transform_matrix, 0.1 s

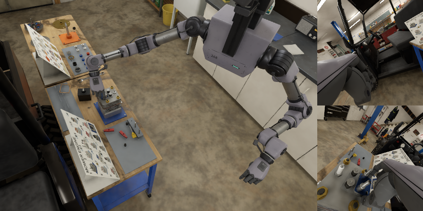R 447 -577 173, 4 0 -100, 53 85 2, 31, tips 15 15 124, 23 78 125, 5 44 69, -12 41 61, -27 39 55. L 435 359 236, 32 -14 -94, -94 9 -34, 0, tips 21 -44 80, 20 -47 125, 5 -44 74, -11 -40 66, -27 -37 60. Base. Camera 1035 166 1256, -55 -30 -78, -57 81 9
right matrix: -0.845 0.533 0.038 0.447 0.533 0.846 0.001 -0.577 -0.032 0.021 -0.999 0.173; gripper: 0.031; thumb: 0.015 0.015 0.124; index: 0.023 0.078 0.125; middle: 0.005 0.044 0.069; ring: -0.012 0.041 0.061; little: -0.027 0.039 0.055
left matrix: -0.136 -0.936 0.323 0.435 -0.985 0.094 -0.142 0.359 0.103 -0.338 -0.936 0.236; gripper: 0.000; thumb: 0.021 -0.044 0.080; index: 0.020 -0.047 0.125; middle: 0.005 -0.044 0.074; ring: -0.011 -0.040 0.066; little: -0.027 -0.037 0.060
base: 0.000 0.000 0.000

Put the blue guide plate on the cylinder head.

right matrix: -0.845 0.533 0.039 0.447 0.534 0.846 0.001 -0.577 -0.033 0.021 -0.999 0.173; gripper: 0.015; thumb: 0.015 0.019 0.124; index: 0.023 0.074 0.125; ring: -0.011 0.041 0.061
left matrix: -0.136 -0.936 0.323 0.435 -0.985 0.094 -0.143 0.359 0.103 -0.338 -0.936 0.236; thumb: 0.021 -0.045 0.081; index: 0.021 -0.047 0.125
